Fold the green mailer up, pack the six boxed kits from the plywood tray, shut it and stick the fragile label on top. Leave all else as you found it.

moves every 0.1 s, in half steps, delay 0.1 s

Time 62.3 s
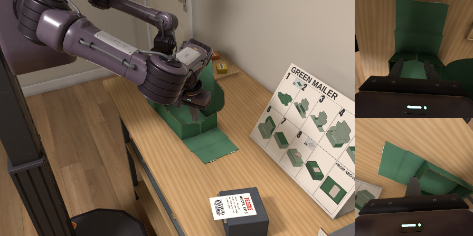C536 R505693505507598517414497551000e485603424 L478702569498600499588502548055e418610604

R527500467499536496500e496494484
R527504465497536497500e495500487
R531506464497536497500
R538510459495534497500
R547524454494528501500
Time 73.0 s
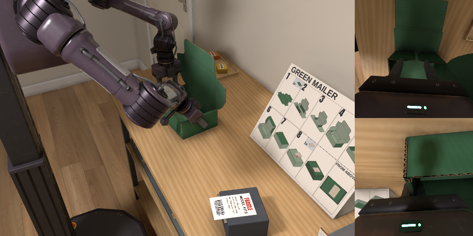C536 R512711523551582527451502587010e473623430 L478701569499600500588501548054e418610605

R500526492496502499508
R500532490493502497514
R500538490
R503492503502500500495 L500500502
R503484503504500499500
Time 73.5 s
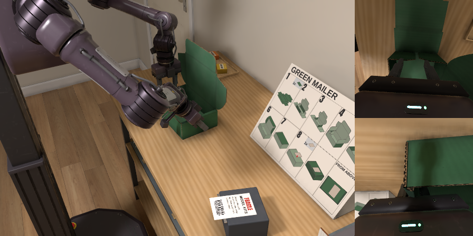C536 R512713523549582528450501587023e473623430 L478701569499600500588501548055e418609604

R504494501
hold
hold
hold
R498498500500500500538 L498506498
L498510498
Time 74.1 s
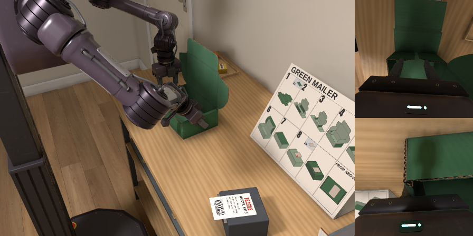C536 R513712523551582528450501587010e473623430 L478701569499600500588501548055e418609605

L498514498
R498496500500500500534 L498518498
R498476498507500503500 L498518498
R498454498512502508500
R502444498514502509500
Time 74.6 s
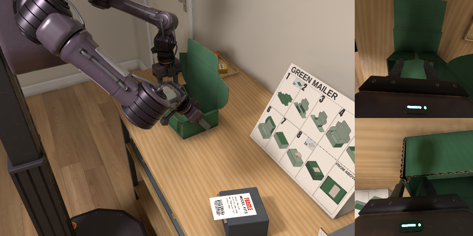C536 R512710523550581530450498587046e473622428 L478701569499600500588501548054e418609604

R504446499517500511496e503478467
R505466495523500513500e500480465
R507486494528500516500
R501494496526500515500
R500492498521500512500
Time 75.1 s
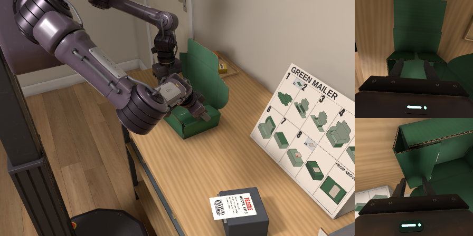C536 R513699522539579548453473584042e471618416 L479701569499600500588501548054e418610604

hold
R500498502504500501500
hold
hold
R496504509500500500495
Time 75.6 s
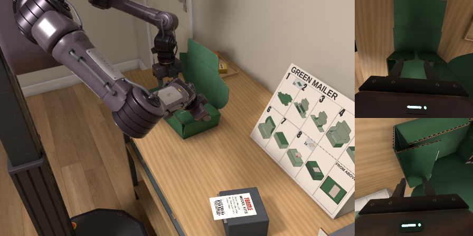C536 R513698522536576554454464582042e470617415 L479701569499600500588501548054e418610604

R491510516
R491510516498500498500
R493508514493500497505
R494510510486500493500
R497514503477500487500
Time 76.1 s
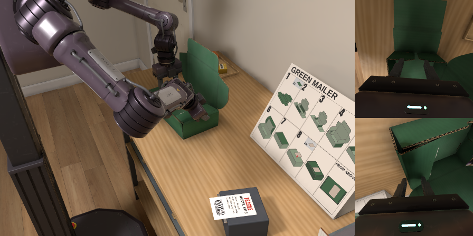C536 R512700525538577551454468583038e471620419 L479701569499600500588501548054e418610604

R498518502472500486500
R500520502472500486500
R500520502477500487497e511506539 L494514501
R500522500481500488504 L494512501
R502522500486500493500 L496508499
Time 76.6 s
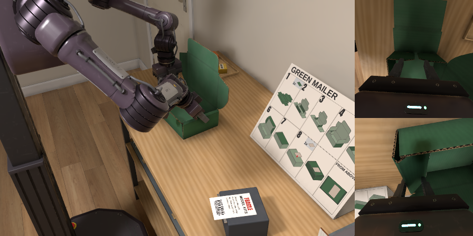C536 R512705525548581533451493587038e473622426 L479701569499600500588501548054e418609604

R502520498493500497504 L496506499
R503520493498500498500
R501518494500500498492
R500516492498500498493
R500512492496500499495
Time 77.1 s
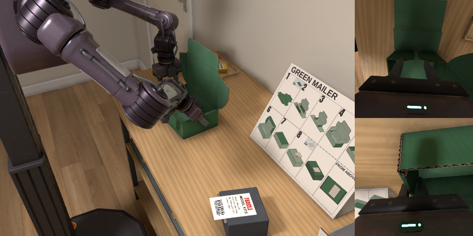C536 R513711524551581528451501587019e473623430 L478701569499600500588501548055e418609604

R504510489495500497500
R506508488495500497500
R504504491495500497505
R503500493498502498514
hold
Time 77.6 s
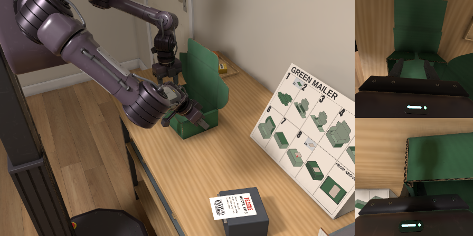C536 R513713522552582525451505587014e473623431 L478701569499600500588501548055e418609604

R503500495500500498495
hold
hold
hold
R503500493498502500500
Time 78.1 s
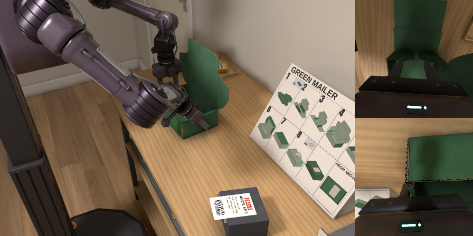C536 R513713522552581526450504587010e473623431 L478701569499600500588501548055e418609604

hold
R503502495
R503508495
R503516495
R503522495
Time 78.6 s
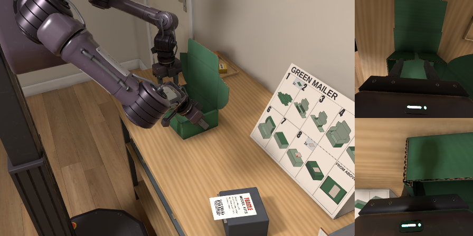C536 R513713522552582526451504587010e473623431 L478701569499600500588501548055e418609604

R503526495
R503530495
R503534495
hold
hold
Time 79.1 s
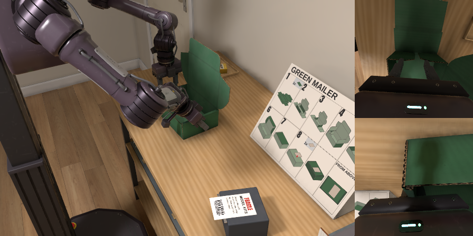C536 R513714522551582525451504587011e472624432 L478701569499600500588501548054e419609604

R503524497503500497495 L496504501
R503520497508500498495 L496496501500498500460
R503520497505500497495 L495476505500494500460e498478517
R505520497503500495490 L494458512500488498460e501460524
L495468522502478498500e494464526
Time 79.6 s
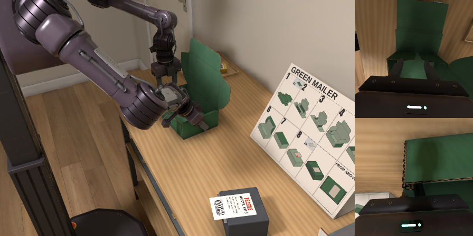C536 R513714523549583527451500587009e472624431 L477697570499600500586501551055e418605607

Re504498507 L492492528500470498460e486484520
L491506531500466498464
L489510531500464498500
L488510529500464498500
L486508530502464498500
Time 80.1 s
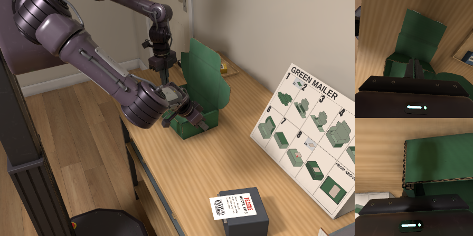C536 R513714523549583527451500587009e473624431 L475696577502600500569499572000e413603611

L487508532501464496500
L489510533499464496500
L487510534500466498500
L487508534502466498500
L486508530502464498500
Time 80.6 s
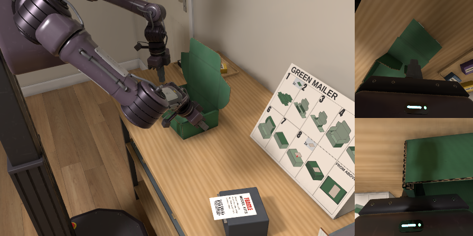C536 R513714523549583527451500587009e473624431 L471698586504600501540497592000e405604615

L488506529499464496500
L488508529499466496500
L488508529502466498500
L488508529502464498500
L488508529500464498500
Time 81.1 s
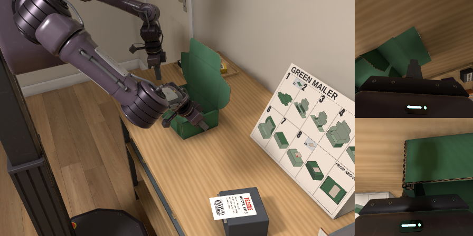C536 R513714523549583527451500587009e473624431 L467701595507600504507496600000e398605618

L487508532500466498500
L487506532501466496500
L487506532501464496500
L486510530500464498500
L487510532500464498500
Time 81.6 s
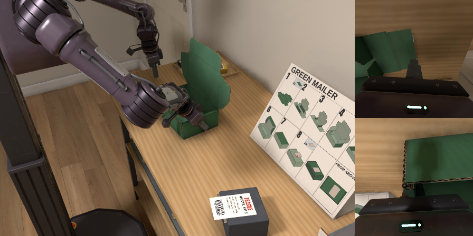C536 R513714523549583527451500587009e473624431 L462703605508599506469496595000e391606619

L486510530502468498500
L492504518502480498500
L497502505500494500500
L502500498
hold
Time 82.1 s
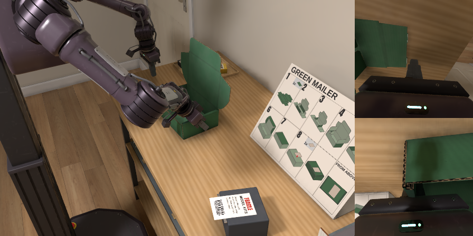C536 R513714523549583527451500587009e473624431 L460705610508599508451497587000e389606620

hold
hold
L501500496
L503498495
hold
hold
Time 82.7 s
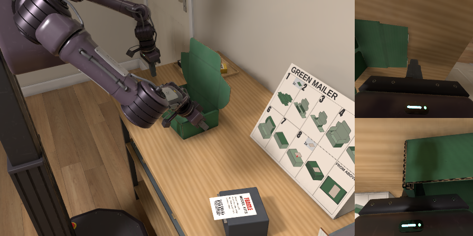C536 R513714523549583527451500587009e473624431 L460705610508599508451497587000e389606620

hold
L499522496498500502500
L499544494495498507500
L501552494496498509500
L501546496497500507500
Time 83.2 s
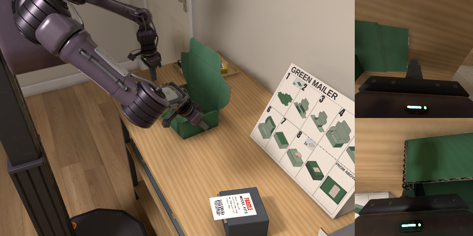C536 R513714523549583527451500587009e473624431 L460711609504600506451497587000e391608618

L499530496
R503520495 L500516498
L502510498500500500500
L502510498
L503508495
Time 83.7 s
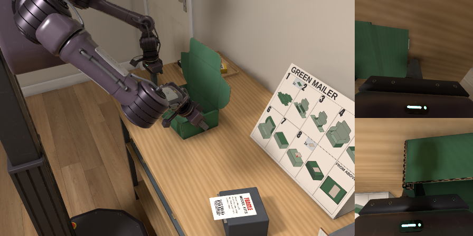C536 R513714523549583527451500587009e473624431 L460718609502600505451497587000e395612615

L505506493
L506506488
L509506484
L512506479
L513508475
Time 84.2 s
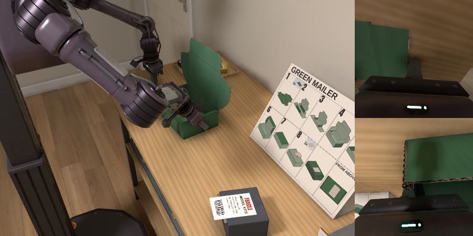C536 R513714523549583527451500587009e473624431 L460718609501600506451496587000e396612614

L513508475
L513508475
L511506477
L510504479
L510500479
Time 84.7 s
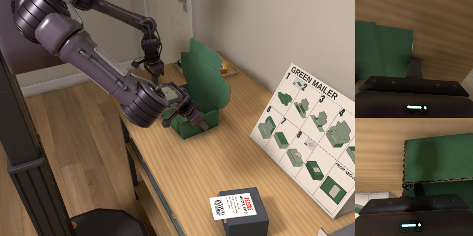C536 R513714523549583527451501587009e473624431 L461718607501600507451495587000e397613614

L510498481
L508494482
L507490484
L505488487
L503484487
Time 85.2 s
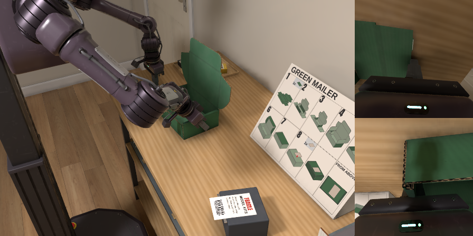C536 R514714523549583527451501587009e473624431 L461717607501600506451495587000e397613614

L505476487
L507472484
L508470482e506486507
L510468481496500499500
L514474478484500493500
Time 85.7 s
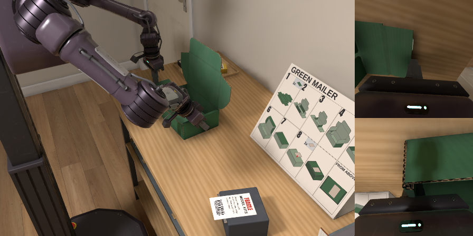C536 R514714523549583527451501587009e473624431 L462709605502600505450496587000e396609616

L515480476474500485500
L516482472469502482500
L519486467467502481500
L522492462467500481500
L523500458467500481500
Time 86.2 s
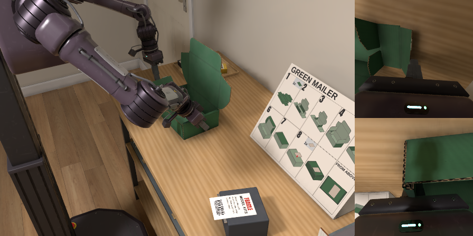C536 R514714522549583527451501587009e473624431 L465705600515597482452523585000e389608619

L520504463467500483500
L516506470472500484500
L514512478481500488500
L511520483488500492500
L509526486
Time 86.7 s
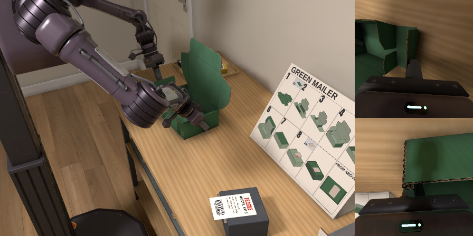C536 R514714522549583527451501587009e473624431 L469708592528587459457550576000e386611617

L508524490502500498514
L504502491514496497510
L504476489523492495524
L507462486527490492500
L512462481526488488539
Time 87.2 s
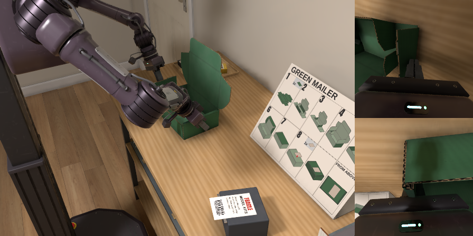C536 R514714522549583527451501587009e473624431 L471706591534590473455541580011e381611618

L517466476523488485500
L521468473520490481540
L525476468516492480500
L527484465514492478500e497508495
L528488463514490478500
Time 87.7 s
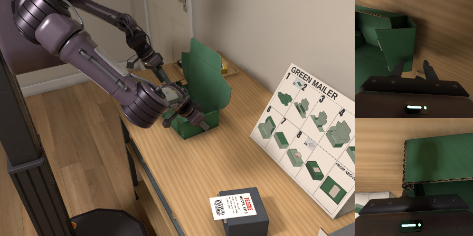C536 R514714522549583527451501587009e473624431 L476699584550586491454535582050e377610618

L527490465512490479500
L524496470510492481500
L521502477509494486500
L513504487506496492500
hold
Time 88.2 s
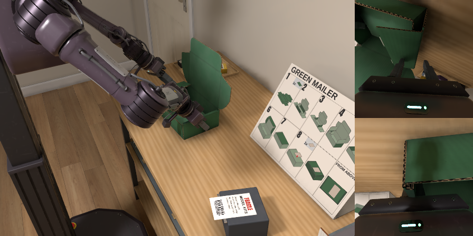C536 R514714522549583527451501587009e473624431 L482697576564577504454535582050e377616615

hold
hold
L509508494498500500492
L517514486498502498488
L518512481
L514506482
